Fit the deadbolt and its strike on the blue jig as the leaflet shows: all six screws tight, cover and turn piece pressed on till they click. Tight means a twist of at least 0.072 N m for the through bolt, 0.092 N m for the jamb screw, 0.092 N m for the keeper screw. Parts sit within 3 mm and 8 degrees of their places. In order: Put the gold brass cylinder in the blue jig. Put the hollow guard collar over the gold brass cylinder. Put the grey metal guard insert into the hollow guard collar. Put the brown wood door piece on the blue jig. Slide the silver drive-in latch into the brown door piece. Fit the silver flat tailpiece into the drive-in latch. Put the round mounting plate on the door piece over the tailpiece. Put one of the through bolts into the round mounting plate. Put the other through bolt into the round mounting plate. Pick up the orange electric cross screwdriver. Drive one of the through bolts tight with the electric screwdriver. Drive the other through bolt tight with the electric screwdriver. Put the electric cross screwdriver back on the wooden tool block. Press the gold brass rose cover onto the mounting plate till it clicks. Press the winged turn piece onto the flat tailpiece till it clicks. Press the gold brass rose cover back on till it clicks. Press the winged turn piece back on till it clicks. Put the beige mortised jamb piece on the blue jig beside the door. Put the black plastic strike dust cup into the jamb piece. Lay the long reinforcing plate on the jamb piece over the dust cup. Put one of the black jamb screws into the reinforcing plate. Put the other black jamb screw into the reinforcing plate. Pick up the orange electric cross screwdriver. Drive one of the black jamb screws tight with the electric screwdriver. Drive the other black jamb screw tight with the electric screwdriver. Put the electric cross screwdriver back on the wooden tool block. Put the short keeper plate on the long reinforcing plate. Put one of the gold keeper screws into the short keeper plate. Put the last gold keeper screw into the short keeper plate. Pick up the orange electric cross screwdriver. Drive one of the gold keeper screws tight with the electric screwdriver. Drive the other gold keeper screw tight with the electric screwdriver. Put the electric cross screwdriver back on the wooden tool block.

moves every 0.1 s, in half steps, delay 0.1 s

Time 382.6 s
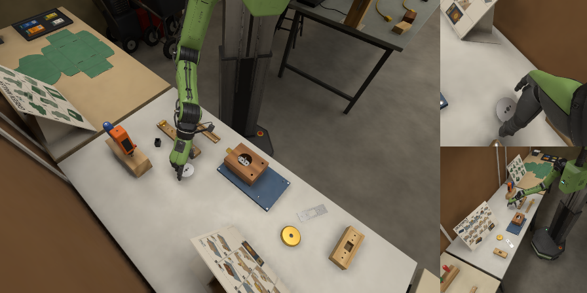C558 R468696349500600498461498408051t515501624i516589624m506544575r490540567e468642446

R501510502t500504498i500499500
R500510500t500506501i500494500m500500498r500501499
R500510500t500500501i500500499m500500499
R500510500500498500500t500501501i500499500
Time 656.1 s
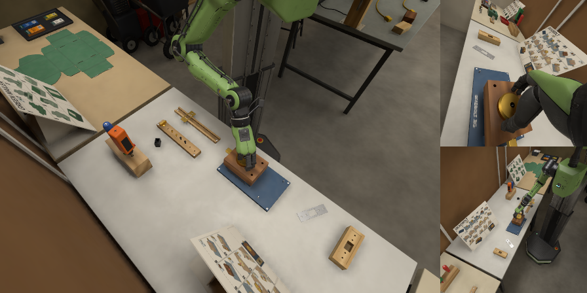C558 R525679351500600500521500402072t515503625i524590625m506591626r490541561e471622431

hold
Rr500500502
hold
R500496500
R500488500
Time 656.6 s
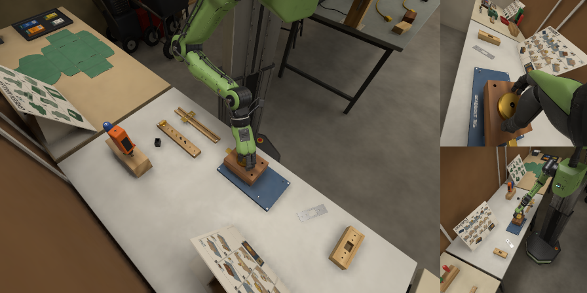C558 R525679351500600500521500402072t515503625i524590625m506591625r490540566e472622431

R500478500500502500500
R496466501500506500500
R492460501500508500500
R488458502500508500500
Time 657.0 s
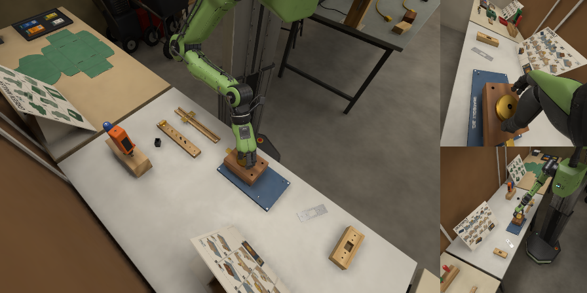C558 R524673351500600500519500402072t515503625i524590625m506591625r490540566e468620429

R488462502500508500500
R490472503500506500500
R494482502500504500500
hold
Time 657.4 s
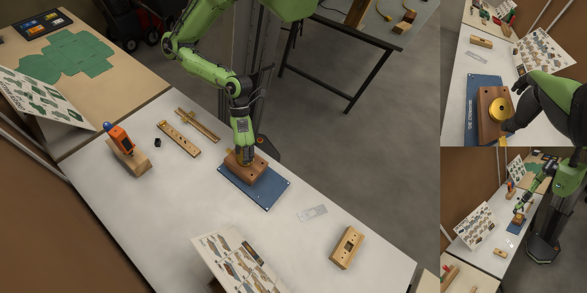C558 R522667352501600500514500401072t515503625i524590625m506591625r490540566e464618427

hold
hold
B500500497
B500500488
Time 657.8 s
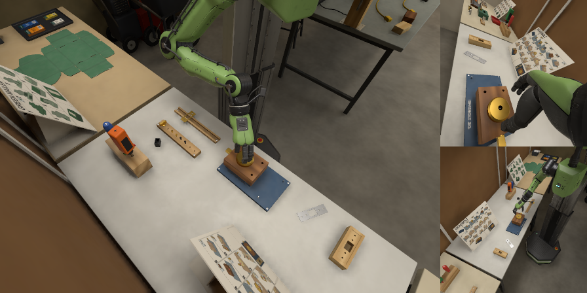C558 R522666352501600500513500401072t515503624i524590625m506591625r490540566e463617427

B500500475
R498500501 B500500460
B500500448
B500500437
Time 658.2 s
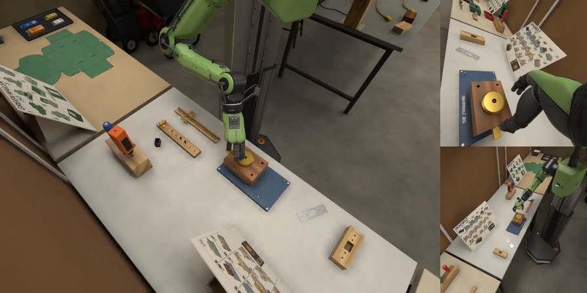C558 R514666354500600500505500400072t515503625i524590625m506591625r490540566e462617432

R498500501500502500500 B500500429
B500500424
B500500422
B500500423
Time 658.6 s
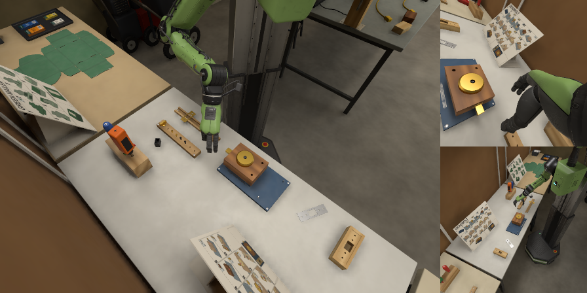C558 R494666363501600500484500401072t515503625i524590625m506591625r490540566e459617449

B500500427
B500500433
B500500441
B499500452
